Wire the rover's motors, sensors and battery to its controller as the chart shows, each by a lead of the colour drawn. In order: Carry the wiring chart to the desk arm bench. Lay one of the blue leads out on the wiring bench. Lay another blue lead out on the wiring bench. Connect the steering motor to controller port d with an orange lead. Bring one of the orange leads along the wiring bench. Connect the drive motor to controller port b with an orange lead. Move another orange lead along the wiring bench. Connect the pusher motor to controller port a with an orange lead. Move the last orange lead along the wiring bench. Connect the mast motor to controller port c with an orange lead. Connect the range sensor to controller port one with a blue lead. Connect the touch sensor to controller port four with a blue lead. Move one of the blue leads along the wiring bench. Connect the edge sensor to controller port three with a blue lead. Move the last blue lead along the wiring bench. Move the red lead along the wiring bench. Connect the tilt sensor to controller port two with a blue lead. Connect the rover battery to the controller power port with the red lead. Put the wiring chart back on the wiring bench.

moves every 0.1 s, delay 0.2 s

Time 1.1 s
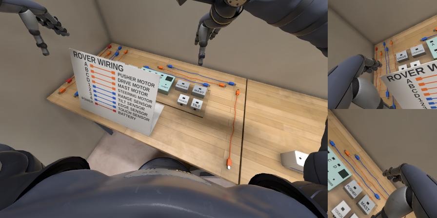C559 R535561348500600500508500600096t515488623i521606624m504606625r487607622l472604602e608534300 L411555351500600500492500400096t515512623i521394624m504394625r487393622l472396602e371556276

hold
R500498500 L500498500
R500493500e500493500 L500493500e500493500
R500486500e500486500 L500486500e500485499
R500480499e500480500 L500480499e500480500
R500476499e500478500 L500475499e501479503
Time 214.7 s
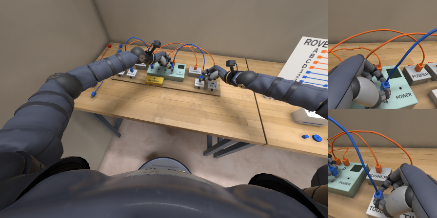C559 R558616372431570518520495598004t517533624i517558625m507545563r490543556l478542551e630560277 L514613392570571489482503402004t516466624i516440625m507456564r489457556l478458551e418575318

Lt500489497i502512496m500499499
Lt500487496i502514495
Lt500486495i502515494
Lt500485495
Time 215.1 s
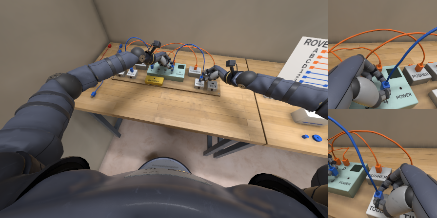C559 R558616372431570518521495598004t517533624i517558625m507545563r490543556l478542551e630560277 L515613392570570489482503402003t516466624i516440625m507455563r489457556l478458551e419575318

hold
hold
R500506500t501524491i504477490 L500506499t502476490i505524490m500501501
R500510500t502532485i505469483 L499510499t503468485i506531484
R500513500 L499513499t503468484i507532483
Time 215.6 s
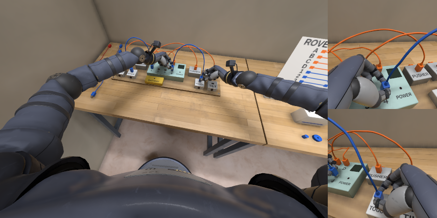C559 R558616372431570518521495598004t517533624i517558625m507545563r490543556l478542551e630560277 L515613392570570489482503402003t516466624i516440625m507455563r489457556l478458551e419575318

R500514499t502533485i507468483 L500514499m500500499
R500516499 L500516499
R501518500t501532485 L500518500t502469485
R500515500 L500516500
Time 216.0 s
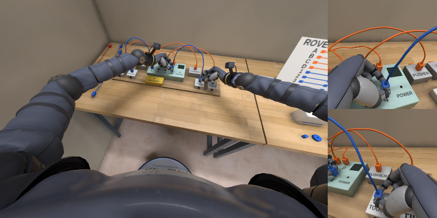C558 R558618373430569519520494598003t517534623i516558625m507545563r490543556l478542551e630562278 L515615392571570490482504402001t517464623i516440625m507456563r489457556l478458551e419576318

hold
hold
R500506500499500499500 L500506500499500501500
R500500500500500500500t501522491i504477490 L500500500500500500500t500479491i504524490
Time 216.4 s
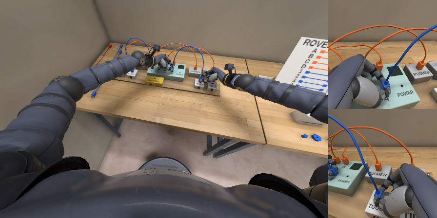C558 R558619373430569519521493598002t518535623i516559625m507545563r490543556l478542551e629564278 L515616393571570490482504402001t517464623i516440625m507455562r489457556l478458551e419577318

R500499500t500508498i501492498 L500499500t500492498i501508498
Rt500499500i499501500 Lt500501500i499499500
Rt500498500i499502500 Lt500502500i498498500
Rt501497499i500502499 Lt500503499i499498499
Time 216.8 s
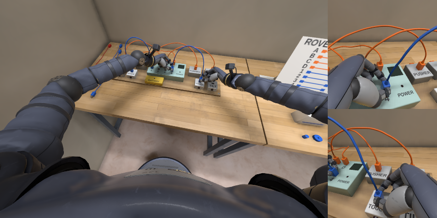C559 R558618372430569520521493598003t517534624i517559625m507545563r490543556l478542551e630563276 L514616392571570490482504402002t517465623i518439625m507455562r489457556l478458551e418577316

Rt501497500i500503500 Lt501503500i500497500
Rt499496500i499505500m500498503r500499502l501498502 Li500497500
Rt498497501m500499504r500498506l501497503 Lt500503500i500499500m500501502r500501502l500501501
Rm500499507r500499504l500499504 Lt499503501i500499500m500501506r501503503l501502503
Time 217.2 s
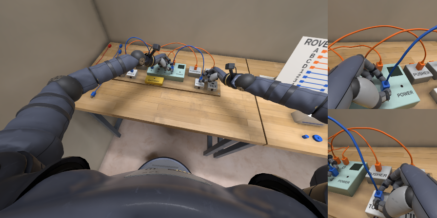C559 R558618372430569519521493598008t518531623i516562625m507545563r490543556l478542551e630563276 L514616391571570490482504402007t517468623i515436625m507455562r489457556l478458551e418577316

Rm500500504l500499503 Lt498503501m500502507r500502506l501503504
Rt499499500r500500502 Lm499501506r500500504l501501505
Rm500500502l500500502 Lm499500502r500500503
Rr500500502l500500502 Lm500500502r500500502l500500503
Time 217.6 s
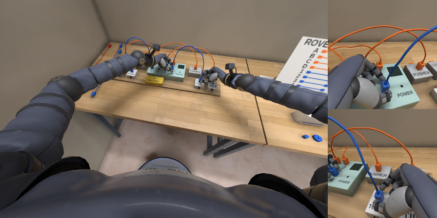C559 R558618372430569519520493598013t516528624i515567625m507544569r490541561l478539555e630563276 L514616391571570490482504402011t516472624i516434625m507457568r490460560l479461554e418577316

R502499499501500500500t499497500i500502500m500500502r500500502 L498499500501500500500t499503500i499497500m500500502r500500502
R511494495508500499500m500500502r500500502l501500502 L487494499507500499500r500500502l500500502e485498494
R519489488514500497500t500498500m499500502r500500502 L477489496514500497500m500500502r500500502e472499487
R515490476515500495500m499500502l500500502 L476489482516500498500t500501500m500499502e466507479
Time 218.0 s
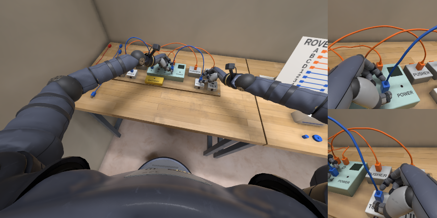C559 R558618372430569520520493598014t515526624i515568625m507543571r490541563l478539557e630563276 L514616391571570491482505402013t515473624i516433625m506458571r490459564l478461558e418577316

R506492467513500494500m500500502r500499501l500500501 L482492466513500500500r500500501
R498493462506500493500r500499501 L486493455507499504500
R493492462499500491500 L488493450501497509500m500499501
R493491464494500489500 L486492450498496513500
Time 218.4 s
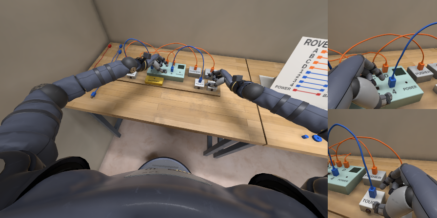C559 R564614361436569534519471594017t515524624i515569625m506543574r490541566l479539560e636572256 L504611382572570506483526405017t515475624i515431625m506457574r490459566l478461560e401583304

R497491466492500487500 L483492451496496515500e478489487
R501490470490500485500 L480492456495496517500
R504490475489499484500 L477492463495496518500
R507490479489499484500 L475493467494496519500
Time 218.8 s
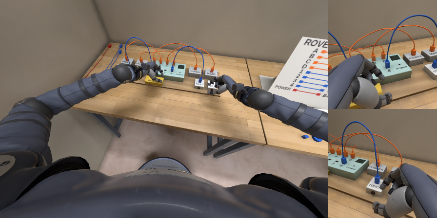C559 R562611346450582528515476596017t515524624i515569625m507543574r490540566l479539560e639564251 L497608361557582508485520403017t515475624i515431625m507456574r490459566l478461560e392580297

R508490481489500484500 L474493470494496519500
R509490482489500484500 L474493473494496519500
R509490484490499484500 L473493475494496519500
R509490486490499486500e498492511 L475494477494496518500
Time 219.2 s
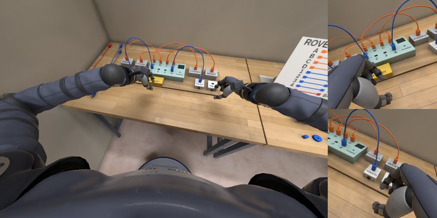C559 R566607337468593516511487599017t515524624i515569625m507543574r490540566l479539560e640560251 L487605348536593506487511401017t515475624i515431625m507456574r490459566l478461560e389575297

R508492489491500488500e499491511 L479495481495497515500
R505495494495500492500e498495509 L487497489496499509500
Re499500504 L495500496498500504500
R500500500
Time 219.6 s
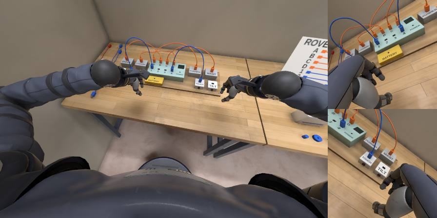C559 R570603330488599503509499600017t515524624i515569625m507543574r490540566l479539560e639556255 L475603338512599501492502400017t515475624i515431625m507456574r490459566l478461560e388569298

L501500500
B500500501
B500500511
B500500528
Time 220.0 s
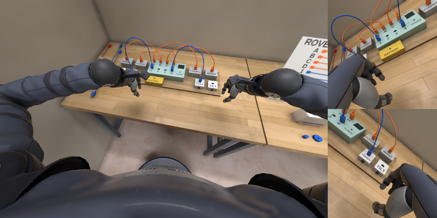C559 R571603329491600501509500600017t515524624i515569625m507543574r490540566l479539560e639556256 L474602337509600499492500400017t515475624i515431625m507456574r490459566l478461560e388568299

L498500500 B500500541
R498500501 B500500541
B500500528
hold
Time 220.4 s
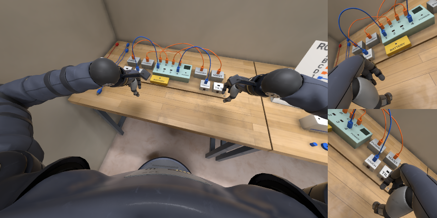C559 R571603329491600501509500600017t515524624i515569625m507543574r490540566l479539560e639556256 L473602337509600499492500400017t515475624i515431625m506456574r490459566l478461560e388568299

R502500499 L503500500
hold
hold
hold
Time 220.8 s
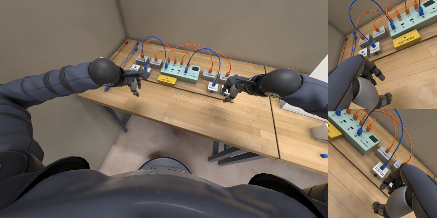C559 R571603329491600501509500600017t515524624i515569625m507543574r490540566l479539560e639556256 L474602337509600499492500400017t515475624i515431625m507456574r490459566l478461560e388568299

hold
hold
R504495501500500499500 L490501505502507502500
R508489502500500498500 L480502511504514504500
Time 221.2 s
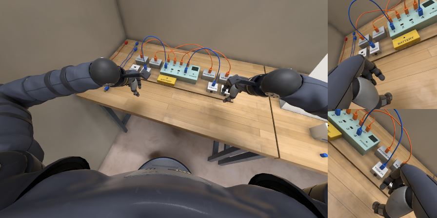C559 R571603329491600501509500600017t515524624i515569625m507543574r490540566l479539560e639556256 L474602337509600499492500400017t515475624i515431625m507456574r490459566l478461560e389568299

R509486501500500498500 L475503512505516505500
R508487500500500498500 L475503512505516505500
R509488499500500498500 L476503513505516505500
R509488499499500498500 L476503513505517505500
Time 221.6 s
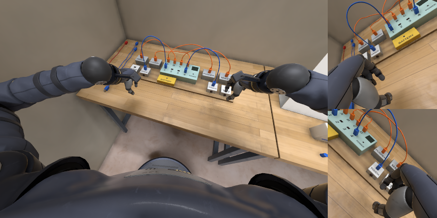C559 R574598330494600501509500600017t515524624i515569625m507543574r490540566l479539560e640555255 L466604342503600503473504404017t515475624i515431625m507456574r490459566l478461560e380565289

R508488498499500498500 L476504512505517504500
R508487497500500498500 L475504512505516504500
R508488497500500498500 L475504512505516505500
R508488497500500498500 L476504512505516505500
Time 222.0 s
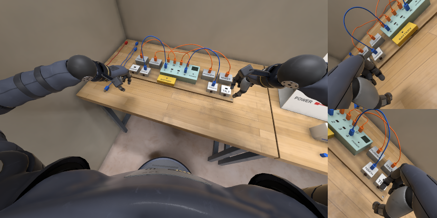C559 R577594329496600500509500600017t515524624i515569625m507543574r490540566l479539560e640553253 L456605347498600510452507413017t515475624i515431625m507456574r490459566l478461560e375562281

R509488497500500497500 L477505512505516505500
R508488497 L476505512505517505500
R507488497499500498500 L475506512505517505500
R508488497499500498500 L476506512505516505500
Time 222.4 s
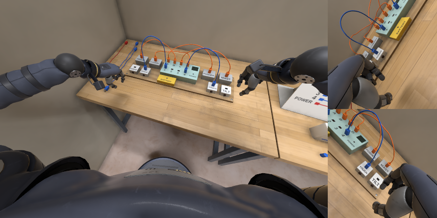C559 R581588328500600501509499600017t515524624i515569625m507543574r490540566l479539560e640551251 L445607353494598518432509428017t515475624i515431625m507456574r490459566l478461560e371559274

R508489497500500498500 L476507512505516505500
R508489497500500498500 L476508512505517505500
R508489497500500497500 L476508512505517505500
R508490497 L476509512505517505500
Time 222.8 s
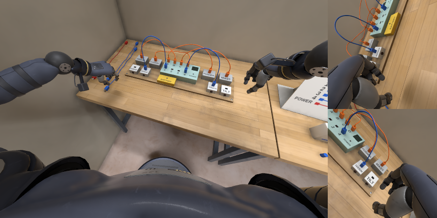C559 R585583326503600500509500600017t515524624i515569625m507543574r490540566l479539560e641550248 L433610359492596528414508450017t515475624i515431625m506456574r490459566l478461560e370558271

R508490498499500498500 L476512512505517505500
R508491498499500498500 L477514511505516505500
R506493499500500498500 L480516510505515505500
R506495499500500498500 L483517509505513504500
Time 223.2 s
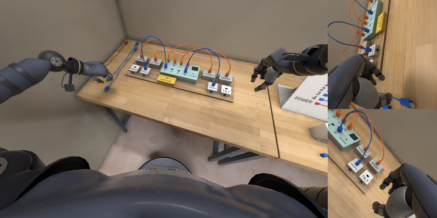C559 R589579325506600500509500600017t515524624i515569625m507543574r490540566l479539560e641549247 L424614364494593535404504471017t515475624i515431625m507456574r490459566l478461560e370559272

L490511505503508503500
L496504501
hold
hold
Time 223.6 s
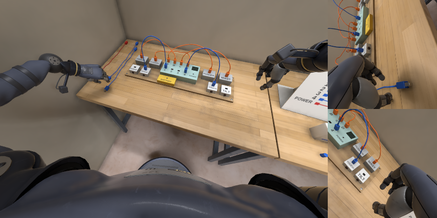C559 R591576325508600499509500600017t515524624i515569625m507543574r490540566l479539560e641549246 L417620368496591542401500489017t515475624i515431625m507456574r490459566l478461560e371562274

R500500500
L500502500t500496500i500504500e500497501
L500513500t500496499
L499523500t500497500
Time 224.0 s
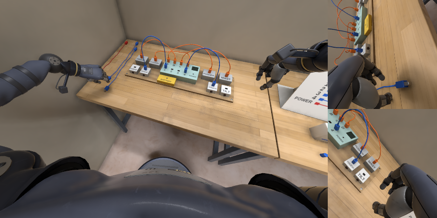C559 R591576325508600499509500600017t515524624i515569625m507543574r490540566l479539560e641549246 L417620368495591542401500489017t515475624i515431625m506456574r490459566l478461560e371562274

L499526500t500497499i500504499
L499522500t500500501i500501500
L500513499499500500500
hold
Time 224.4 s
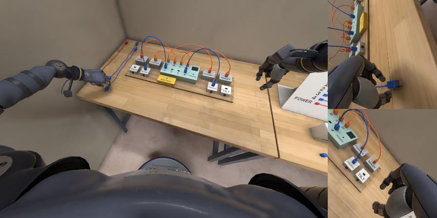C559 R591577325508600499509500600017t515524624i515569625m507543574r490540566l479539560e641549246 L417628368495591542401500489011t515471624i515435625m507456574r490459566l478461560e372564275

Li500499500
Lt500495500i500504500
Lt500494500
Lt501493500i501505500
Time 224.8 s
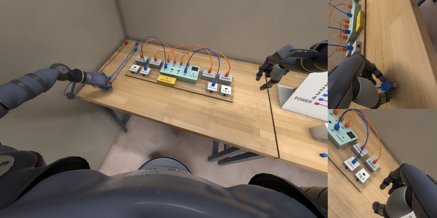C559 R591577325508600499509500600017t515524624i515569625m507543574r490540566l479539560e641549246 L417631368495591541401500489011t514472625i515435625m507456574r490459566l478461560e372565276

hold
Lt501496498i501506498m500500499
Lt501492497i501510497m500500497r500500498l501500498
Lt501488496i502513496r500500497
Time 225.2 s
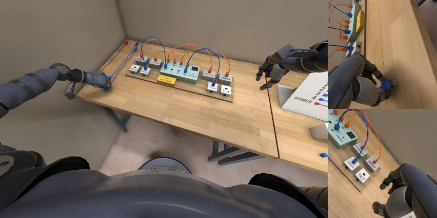C559 R591577325508600499509500600017t515524624i515569625m507543574r490540566l479539560e641549246 L417631368495591542401500489005t515467625i515437626m506456574r490459566l478461560e372565276

Li502511496m500500497r500500497l501500497
Li502512497m500500497r500500497
Lm500500497r500500497l501500497
Lm500500497r500500497
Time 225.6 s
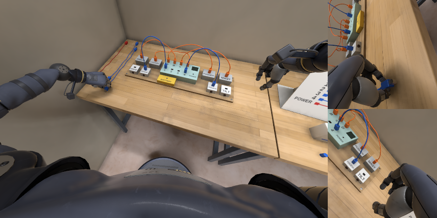C559 R591577325508600499509500600017t515524624i515569625m507543574r490540566l479539560e641549246 L417631368495591541401500489003t515466624i515439625m507456571r490460563l479461557e372565276

R500500500 L499499500t501487496i502513495m500500497r500500497l500500498
L498489497t502484495i503516494m500500497r500499497l500500498
L497476493t501486495i502514495m500500497l500500498
L497463489t500491497i501508497m500500497r500499498l500499498
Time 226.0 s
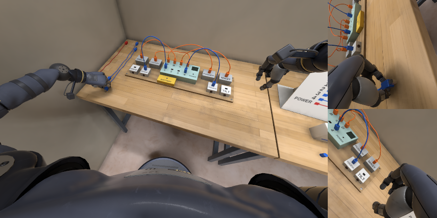C559 R591577325508600499509500600017t515524624i515569625m507543574r490540566l479539560e641549246 L417631367495591541401500489003t515466624i515439626m507456567r490460560l479461554e372565276

L496455487t500493498i501507498
L496451487m500499499r499499499l500499499
L496448488500499500500t500491497i501510497m500499499l500499499
L496447488t501490497i502512496r500498499
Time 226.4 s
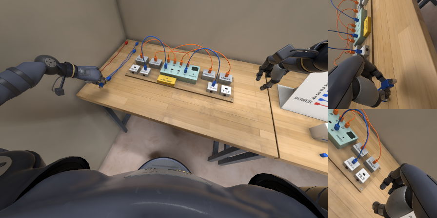C559 R591577325508600499509500600017t515524624i515569625m507543574r490540566l479539560e641549246 L415617363495591542401500489004t515466624i515439625m507456564r490459557l479460552e369559270

L496447489t500488496i502513495
L497447490t501486496i503515495l500499500
L497447491500499499500t501485495i503516495
L498447491t501484494i503516494
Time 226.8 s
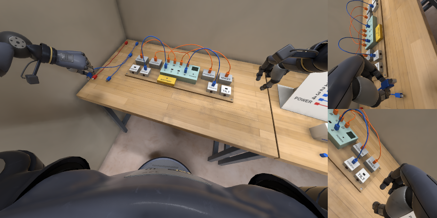C559 R591577325508600499509500600017t515524624i515569625m507543574r490540566l479539560e641549246 L413594358494591542401500488004t515466624i515439625m507455563r490457556l478459551e367553264

L501447491499498500500i502517494
L509449490499497500500
Re500501500 L517452488500496500500e503493510
L528459486500494500500t501489497i502512496
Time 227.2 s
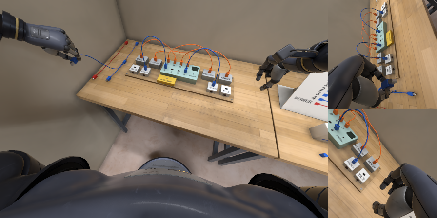C559 R591577325508600499509500600017t515524624i515569625m507543574r490540566l479539560e641549246 L413570354494591542401500486003t515465624i516439625m507455563r490457556l478458551e367550263

L538468484500492500500t500494499i501507498
L546481484500491500500
L550491485500490500500t500493498
L553500486500490500500e511495525
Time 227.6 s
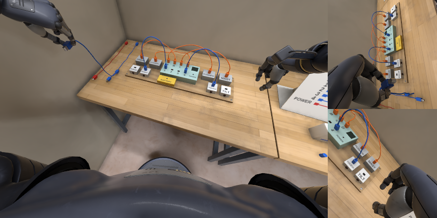C559 R591577325508600499509500600017t515524624i515569625m507543574r490540566l479539560e641549246 L424553348491591541403500477004t515466624i515439625m507455563r490457556l478458551e368548269

Re500499499 L553505487500491499500e514494528
L553509488500491499500e517494533
L552513489499491499500t500491497i501509497
L551517490500492500500t500493498i501508498
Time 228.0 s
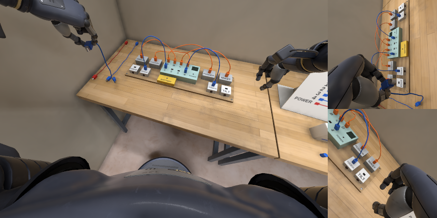C559 R591576325508600499508500600017t515524624i515569625m507543574r490540566l479539560e641548246 L449551341484591539408500462004t515466624i515439625m507455563r490457556l478458551e375545284

L551520491500492500500
L550522491500492500500
L548524491500492499500
L546526491500493499500e543498535
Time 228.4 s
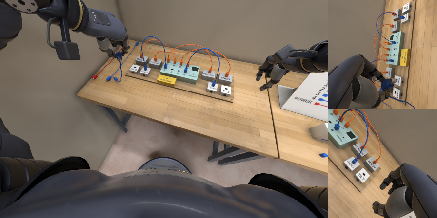C559 R591577325508600499509500600017t515524624i515569625m507543574r490540566l479539560e641549246 L471560336479591536413499450004t515466624i515439626m507455563r490457556l478458551e389544302

L545528492500493500500r499500501
L545529491500494500500t500492498i501509497
L545531491500494500500t500493498i501508497
L543532491500494500500
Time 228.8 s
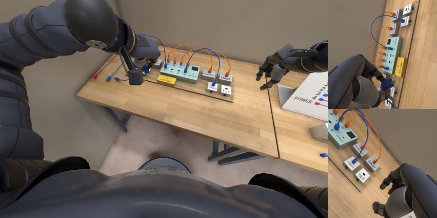C559 R591576325508600499509500600017t515524624i515569625m507543574r490540566l479539560e641548246 L489569333475591534419500442004t515466624i515439626m507455563r490457556l478458551e404544314

L542533490500495500500t500492498
L541534489500495499500t500490497i501510497r500500499
L539535489501496499500t500488496i502512496
L538537490501496500500t500487496i502514496
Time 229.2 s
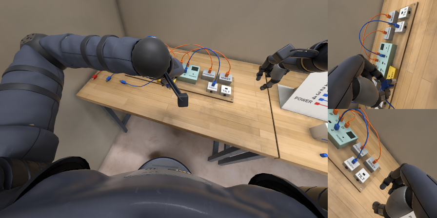C559 R591576325508600499509500600017t515524624i515569625m507543574r490540566l479539560e641548246 L508583329472591531424499435004t515466624i515439625m507455563r489457557l478458551e427549324

L537538490500497500500t501486496i503515495e546518500
L536539490500497500500t501484495i503517494e541518498
L534540491
L532541492500498499500
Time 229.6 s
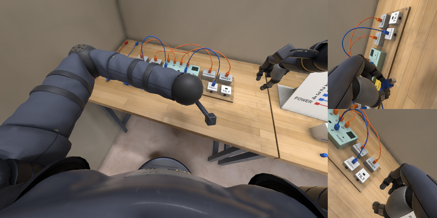C559 R591576325508600499509500600017t515524624i515569625m507543574r490540566l479539560e641548246 L525600325470591530428499430003t514466624i516439625m507455563r490457556l478458551e448558326

L529541493e528538487
L525538494500499499500e521547483
L519533495e514545481
L514526497e508536483
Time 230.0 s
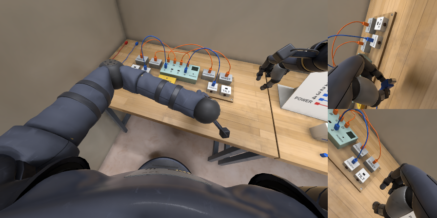C559 R591576325508600499509500600017t515524624i515569625m507543574r490540566l479539560e641548246 L539617321469591529431499428003t514465624i516439625m507455563r490457556l478458551e463570323

L509521498e505527486
L504512499t501487496i502514495e502516492
Lt501492498i501509497
Lt501494498i501508497
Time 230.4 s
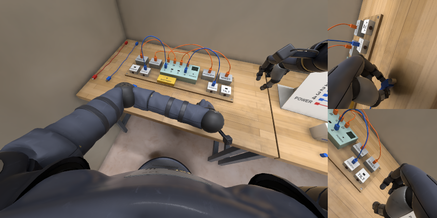C559 R591576325508600499508500600017t515524624i515569625m507543574r490540566l479539560e641548246 L546630319469591528431499428003t514465624i516439625m507455563r490457556l478458551e468586315

Li501508498
hold
Li501507498
L499500500
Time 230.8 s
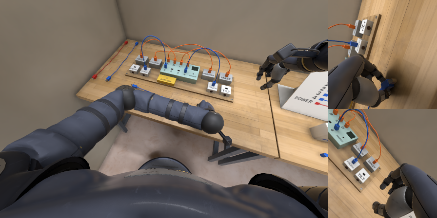C559 R591576325508600499509500600017t515524624i515569625m507543574r490540566l479539560e641548246 L546630319470591529431500428004t515466624i515439625m507455563r490457556l478458551e468587315

hold
L499500500
hold
hold
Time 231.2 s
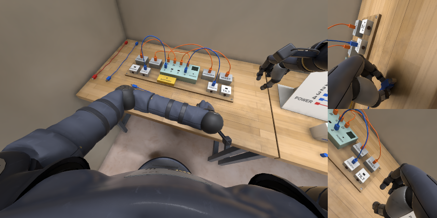C559 R591576325508600499509500600017t515524624i515569625m507543574r490540566l479539560e641548246 L546630319470591529431500428004t515466624i515439625m507455563r490457556l478458551e467587315

Lt500495499i501506498
Lt500498500i500502500
Lt500501500i500499500
Lt500502500i500498500
Lt500503500i500497500
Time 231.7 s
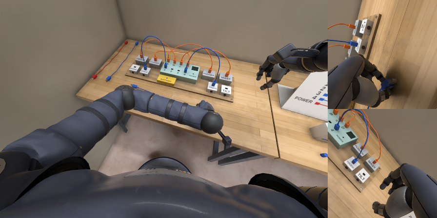C559 R591576325508600499508500600017t515524624i515569625m507543574r490540566l479539560e641548246 L546630319470591529431500428005t515467625i515438626m507455563r490457556l478458551e467587315

Lt500504500i500496500
Lt500504500m500501503r500502502l500501502
Lr500501503l500501503
Lm500502508r500502507l501502505
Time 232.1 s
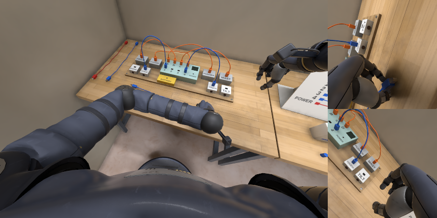C559 R591576325508600499509500600017t515524624i515569625m507543574r490540566l479539560e641548246 L546630319470591529431500428011t515471625i515435626m507455563r490457556l478458551e467587315

Lm500503505l501501503
Lm499500506r500500504l501502503
Lm499499504r500500502l501501503
Lr500500502
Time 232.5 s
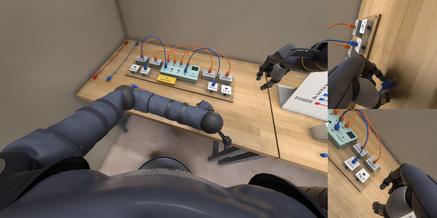C559 R591576325508600499509500600017t515524624i515569625m507543574r490540566l479539560e641548246 L546630319470591529431500428012t515472624i515433626m507458570r490459563l478460556e467587315

hold
Lr500501501l500500501
R498501501500501499500 L500498500t500503500i499498500
R487510503498504495500 L498490501500499501500
R476519506496507490500 L494480503i500498500
